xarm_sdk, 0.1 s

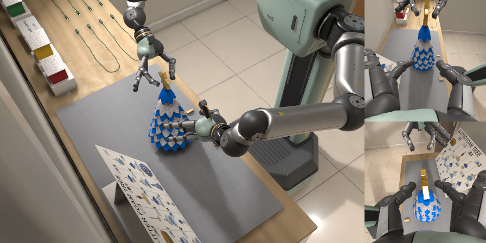R 632 -18 354, 7 86 -50, 100 -6 4, 39, tips 0 -29 145, 23 102 130, 0 28 147, -23 99 132. L 632 163 334, -3 -87 -49, -100 3 0, 46, tips 0 32 145, 23 -101 131, 0 -31 146, -23 -102 129. Base. Camera 1007 752 1236, -30 -53 -80, -84 54 -5
right.set_servo_cartesian([632.2, -18.5, 353.9, 175.6, -60.0, 90.4])
right.set_gripper_position(265)
right.move_thumb(0.0, -29.3, 144.8)
right.move_index(23.0, 102.0, 129.8)
right.move_middle(0.0, 27.8, 146.8)
right.move_ring(-23.0, 99.0, 132.0)
left.set_servo_cartesian([632.0, 163.0, 333.5, 179.5, -60.4, -91.4])
left.set_gripper_position(308)
left.move_thumb(0.0, 32.5, 144.9)
left.move_index(23.0, -100.6, 131.0)
left.move_middle(0.0, -30.9, 146.5)
left.move_ring(-23.0, -102.4, 129.4)
base.move(0.0, 0.0, 0.0)

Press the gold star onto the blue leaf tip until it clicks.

right.set_servo_cartesian([632.1, -18.4, 354.0, 175.6, -60.0, 90.4])
right.set_gripper_position(271)
right.move_thumb(0.0, -29.7, 144.9)
right.move_index(23.0, 102.2, 129.4)
right.move_middle(0.0, 27.5, 146.8)
right.move_ring(-23.0, 102.8, 129.3)
left.set_servo_cartesian([632.0, 163.0, 333.5, 179.4, -60.4, -91.4])
left.set_gripper_position(309)
left.move_thumb(0.0, 31.8, 144.8)
left.move_index(23.0, -103.6, 128.1)
left.move_middle(0.0, -31.1, 146.4)
left.move_ring(-23.0, -102.0, 129.7)
base.move(0.0, 0.1, 0.0)
